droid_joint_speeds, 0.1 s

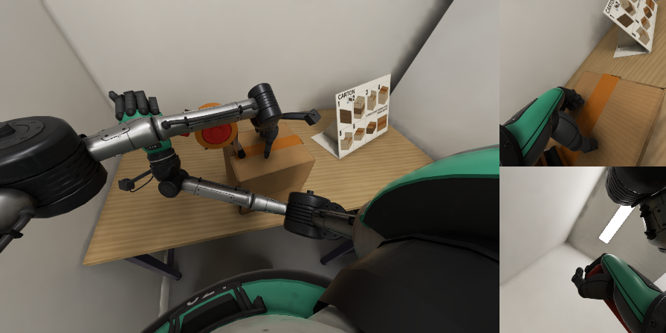R joints 34 5 -58 84 53 65 -68, 515 69 1230, 91 -1 42, -42 11 90, 0, tips 38 64 103, 20 35 73, 6 33 73, -9 34 70, -23 38 54. L joints 86 -9 -93 76 53 -66 60, 436 -248 1037, 1 0 -100, -84 54 0, 75, tips 15 -2 125, 21 -92 125, 4 -92 125, -13 -93 122, -28 -94 107. Torso joints 356. Base. Camera 85 -30 1410, 59 -26 -76, -39 -92 1

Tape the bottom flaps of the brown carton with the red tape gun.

[0.04, -0.14, -0.07, -0.22, -0.08, 0.01, -0.02, 1.00, -0.013, -0.001, 0.005, 0.000, 0.000, 0.000, 0.000, 0.000, 0.000, 0.000, -0.005, -0.010, 0.000, 0.000, 0.000, -0.02, -0.02, -0.01, -0.03, -0.01, 0.01, 0.00, 0.22, 0.000, 0.000, 0.000, 0.000, 0.000, 0.000, 0.000, 0.000, 0.000, 0.000, 0.000, 0.000, 0.000, 0.000, 0.000, -0.001, 0.000, 0.000, 0.00]
